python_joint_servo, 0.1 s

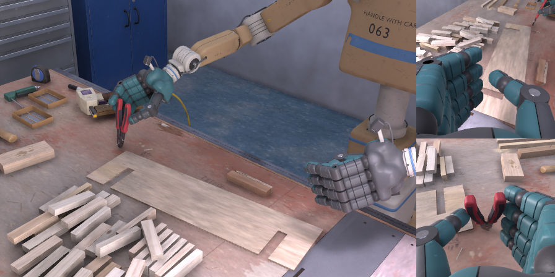R joints 1 50 82 -139 24 -79, 615 -611 120, 87 -15 -48, -17 -99 0, 54, tips 0 -41 180, 43 39 183, 14 39 183, -14 39 183, -43 39 183. L joints 32 21 79 77 -70 33, 676 106 232, 42 -82 -39, -89 -45 0, 9, tips 0 19 181, 43 -16 184, 14 -16 184, -14 -16 184, -43 -16 184. Torso joints 575. Camera 1590 529 886, -67 -55 -50, -65 76 3
right.servo_j([0.024, 0.878, 1.440, -2.433, 0.427, -1.379])
right.gripper.move(0.054)
right.move_thumb(0.000, -0.041, 0.180)
right.move_index(0.043, 0.039, 0.183)
right.move_middle(0.014, 0.039, 0.183)
right.move_ring(-0.014, 0.039, 0.183)
right.move_little(-0.043, 0.039, 0.183)
left.servo_j([0.554, 0.365, 1.387, 1.344, -1.229, 0.576])
left.gripper.move(0.009)
left.move_thumb(0.000, 0.019, 0.181)
left.move_index(0.043, -0.016, 0.184)
left.move_middle(0.014, -0.016, 0.184)
left.move_ring(-0.014, -0.016, 0.184)
left.move_little(-0.043, -0.016, 0.184)
torso.move(0.575)

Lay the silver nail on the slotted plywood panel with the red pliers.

right.servo_j([-0.020, 0.894, 1.483, -2.458, 0.420, -1.331])
right.gripper.move(0.039)
right.move_thumb(0.000, -0.020, 0.175)
right.move_index(0.043, 0.030, 0.181)
right.move_middle(0.014, 0.027, 0.180)
right.move_ring(-0.014, 0.029, 0.181)
right.move_little(-0.043, 0.030, 0.181)
left.move_thumb(0.000, 0.018, 0.180)
left.move_index(0.043, -0.015, 0.184)
left.move_middle(0.014, -0.015, 0.184)
left.move_ring(-0.014, -0.015, 0.184)
